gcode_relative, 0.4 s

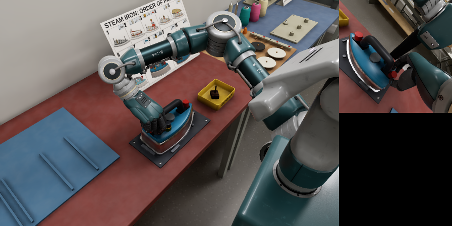R 443 -88 103, 0 0 -100, -99 -12 0, 26, tips 15 26 124, 24 67 125, 6 66 125, -10 41 66, -22 39 60. Base. Camera 113 308 707, 38 -57 -72, -83 -56 0

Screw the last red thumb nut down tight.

G91 G1 X0.0 Y0.0 Z0.0 A0.0 B0.0 C0.0 S17.0
M100 (thumb) -0.7 3.7 0.0
M100 (index) 0.0 -3.9 0.0
M100 (middle) 0.0 -4.1 0.0
